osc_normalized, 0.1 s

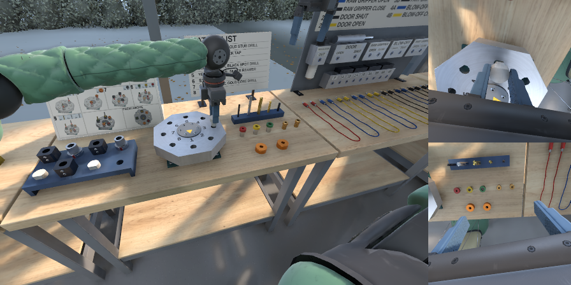R 602 -584 340, 0 0 -100, 0 -100 0, 110. L 622 -262 118, 0 0 -100, -98 17 -1, 31. Base. Camera 137 -42 459, 69 -31 -66, -41 -91 0

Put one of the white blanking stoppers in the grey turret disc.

[0.000, 0.000, 0.000, 0.000, 0.000, 0.000, -1.00, 0.002, 0.001, -0.015, 0.000, 0.000, 0.000, 0.99, 0.000, 0.000, 0.000]
